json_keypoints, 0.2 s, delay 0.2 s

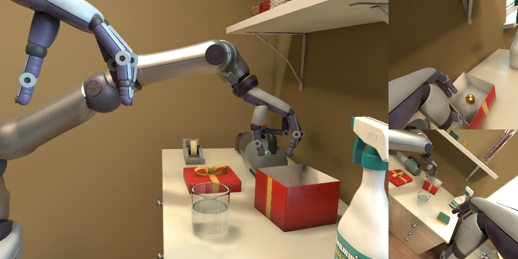R 396 -215 304, 0 0 -100, 99 15 0, 106, tips 16 -12 136, 28 115 137, 6 116 138, -18 116 134. L 743 117 142, 2 -16 -99, -99 12 -4, 46, tips 16 -20 137, 25 -82 138, 6 -82 138, -11 -30 88. Camera 536 -680 354, 2 98 -20, 100 -2 1
{"right": {"points": [395.9, -214.6, 423.7, 333.8, -223.9, 303.7, 458.0, -205.2, 303.7], "thumb": [16.4, -12.2, 135.7], "index": [28.4, 114.7, 137.3], "middle": [5.5, 115.8, 137.9], "ring": [-17.6, 115.8, 133.9]}, "left": {"points": [740.1, 136.8, 260.7, 710.3, 121.0, 140.9, 775.5, 113.4, 143.7], "thumb": [16.1, -19.9, 136.9], "index": [25.3, -82.3, 138.3], "middle": [5.5, -82.1, 137.6], "ring": [-10.9, -30.4, 88.3]}}

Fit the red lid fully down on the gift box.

{"right": {"points": [396.0, -214.7, 423.7, 334.0, -224.0, 303.7, 458.2, -205.4, 303.7]}, "left": {"points": [728.6, 168.4, 261.7, 688.7, 139.5, 147.5, 753.1, 148.3, 141.4], "thumb": [16.2, -19.7, 136.9], "index": [25.7, -82.3, 138.3], "middle": [5.5, -81.7, 137.6], "ring": [-10.9, -30.5, 88.1]}}
